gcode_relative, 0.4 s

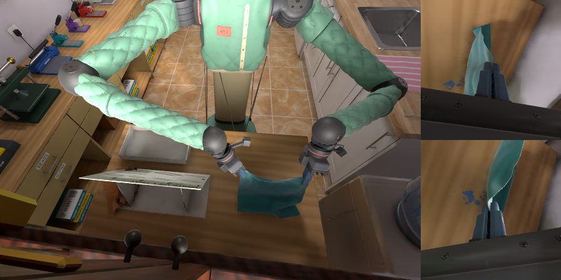R 741 74 175, 15 52 -84, 79 45 42, 2. L 750 297 175, 48 -9 -87, 88 0 48, 2. Base. Camera 1025 19 868, -52 -10 -85, -11 99 -5

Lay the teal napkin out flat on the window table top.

T1 G91 G1 X-38.2 Y-0.4 Z-36.2 A0.7 B-5.6 C-0.8 S0.0
T2 G91 G1 X-38.7 Y-0.9 Z-35.5 A-0.2 B-5.6 C0.1 S0.0
